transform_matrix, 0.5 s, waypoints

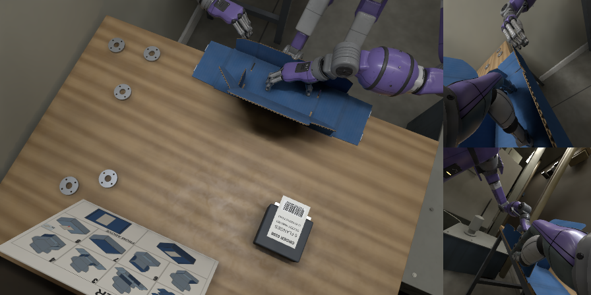R 344 -218 841, 4 63 -77, 20 75 63, 0, tips 15 45 123, 21 51 126, 5 49 124, -13 51 122. L 437 -21 814, 16 1 -99, -18 98 -2, 96, tips 16 14 122, 21 -102 125, 4 -107 125, -13 -107 122. Base. Camera 963 47 1792, -25 -15 -96, -49 87 -1
right matrix: -0.979 0.201 0.041 0.344 0.181 0.752 0.634 -0.218 0.096 0.628 -0.772 0.841; gripper: 0.000; thumb: 0.015 0.045 0.123; index: 0.021 0.051 0.126; middle: 0.005 0.049 0.124; ring: -0.013 0.051 0.122
left matrix: -0.970 -0.181 0.164 0.437 -0.183 0.983 0.005 -0.021 -0.162 -0.025 -0.987 0.814; gripper: 0.096; thumb: 0.016 0.014 0.122; index: 0.021 -0.102 0.125; middle: 0.004 -0.107 0.125; ring: -0.013 -0.107 0.122
base: 0.000 0.000 0.000

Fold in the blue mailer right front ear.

right matrix: -0.982 0.175 0.073 0.362 0.181 0.751 0.635 -0.217 0.056 0.637 -0.769 0.840; thumb: 0.019 0.070 0.109; index: 0.019 0.033 0.117; middle: 0.005 0.042 0.120; ring: -0.013 0.052 0.122
left matrix: -0.971 -0.183 0.156 0.437 -0.184 0.983 0.012 -0.018 -0.156 -0.017 -0.988 0.802; gripper: 0.088; thumb: 0.017 0.008 0.123; index: 0.022 -0.092 0.128; middle: 0.004 -0.106 0.125; ring: -0.012 -0.107 0.122
